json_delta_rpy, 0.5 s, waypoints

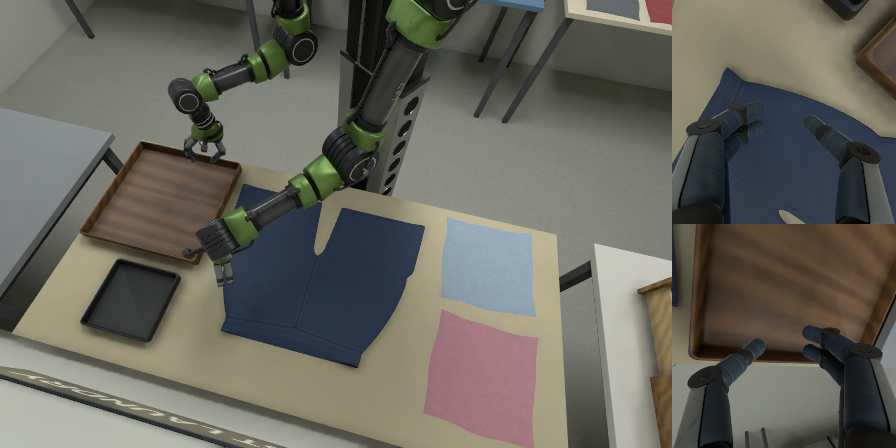R 396 -273 102, 36 -15 -92, 75 -54 38, 41, tips 0 -30 145, 12 28 146, -12 28 146. L 570 95 100, 25 10 -96, -37 -91 -19, 42, tips 0 30 145, 12 -29 147, -12 -29 147. Base. Camera 591 529 1016, -34 -32 -88, -73 68 3

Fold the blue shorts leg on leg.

{"right": {"position": {"x": -25.6, "y": 100.6, "z": -11.8}, "rotation": {"roll": 8.7, "pitch": 9.6, "yaw": -13.6}, "grip": 0.33, "thumb": {"thumb_x": 0.0, "thumb_y": -0.3, "thumb_z": 0.0}, "index": {"index_x": 0.0, "index_y": 0.4, "index_z": 0.1}, "middle": {"middle_x": 0.0, "middle_y": 0.4, "middle_z": 0.1}}, "left": {"position": {"x": 40.5, "y": 58.5, "z": -11.1}, "rotation": {"roll": -5.8, "pitch": 6.3, "yaw": 34.3}, "thumb": {"thumb_x": 0.0, "thumb_y": -0.2, "thumb_z": 0.0}, "index": {"index_x": 0.0, "index_y": -0.4, "index_z": 0.1}, "middle": {"middle_x": 0.0, "middle_y": -0.4, "middle_z": 0.1}}, "base": {"forward": 0.1, "left": 0.0, "turn_left": 0.0}}
